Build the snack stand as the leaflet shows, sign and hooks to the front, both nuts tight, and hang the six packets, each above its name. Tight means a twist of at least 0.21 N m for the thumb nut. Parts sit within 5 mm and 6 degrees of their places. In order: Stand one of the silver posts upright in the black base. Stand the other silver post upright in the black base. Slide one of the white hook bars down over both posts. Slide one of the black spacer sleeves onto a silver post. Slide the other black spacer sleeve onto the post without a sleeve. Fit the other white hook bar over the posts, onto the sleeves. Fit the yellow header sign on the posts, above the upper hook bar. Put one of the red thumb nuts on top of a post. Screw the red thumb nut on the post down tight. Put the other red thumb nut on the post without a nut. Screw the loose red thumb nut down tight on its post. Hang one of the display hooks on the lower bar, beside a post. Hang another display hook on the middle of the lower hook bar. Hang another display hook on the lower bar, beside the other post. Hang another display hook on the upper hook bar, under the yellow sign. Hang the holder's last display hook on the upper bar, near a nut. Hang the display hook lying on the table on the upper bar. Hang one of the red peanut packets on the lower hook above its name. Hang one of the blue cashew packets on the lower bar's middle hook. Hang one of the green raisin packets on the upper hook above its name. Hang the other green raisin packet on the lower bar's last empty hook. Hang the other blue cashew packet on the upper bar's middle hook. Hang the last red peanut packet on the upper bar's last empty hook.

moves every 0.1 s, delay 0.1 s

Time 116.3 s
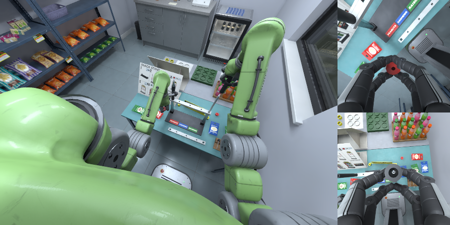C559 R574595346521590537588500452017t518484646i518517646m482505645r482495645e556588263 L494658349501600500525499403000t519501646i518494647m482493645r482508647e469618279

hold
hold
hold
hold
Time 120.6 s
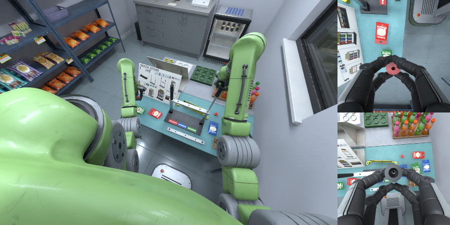C559 R571606349520592535588499452017t518484646i518517647m482505645r482495645e552593265 L447655371500600500458500409000t519501646i518494646m482493645r482508647e455618298

R500504498
R501504498
R501505498
R501505498
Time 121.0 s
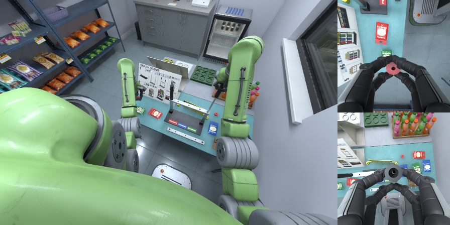C559 R571608349520592535588499452017t518484646i518517647m482505645r482495645e552595264 L447655371500600500458500409000t519501646i518494646m482493645r482508647e455618298

R501505498
R501503499
R500502498
R500501498
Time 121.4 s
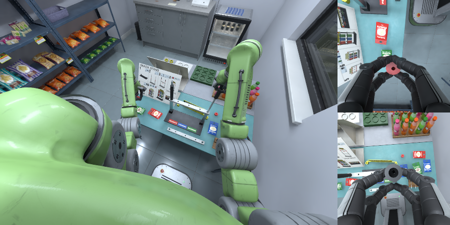C559 R571610349520592535588499452017t518484646i518517647m482505645r482495645e552596264 L447655371500600500458500409000t519501646i518494646m482493645r482508647e455618298

hold
hold
hold
R501503498
R501508498
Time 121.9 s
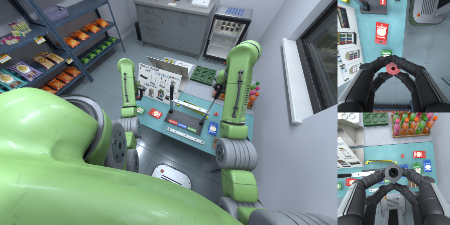C559 R571611349520592535588499452017t518484646i518517647m482505645r482495645e552596264 L447655371500600500458500409000t519501646i518494646m482493645r482508647e455618298

R500513497
R500517497
R500519498
R501521498
